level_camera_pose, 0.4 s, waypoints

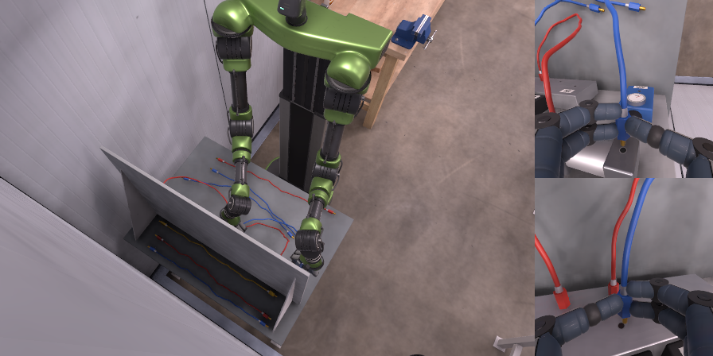R -193 1744 538, 10 94 -34, 88 -24 -40, 4, tips 0 -9 126, 12 11 130, -12 12 131. L 88 1607 360, -29 96 4, 74 25 -63, 3, tips 0 10 126, 12 -10 130, -12 -12 131. Base. Camera 2692, -3 91 42, 100 3 0
R452936384510594466588476460004t500500500i500500500m500500500 L522902340471596504574525437003t500500500i500500500m500500500 B500500500

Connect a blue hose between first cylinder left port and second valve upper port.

R452936385510594466588476460000t500518487i500483489m500482488 L522902340471595504574525437000t500482487i500516490m500518488
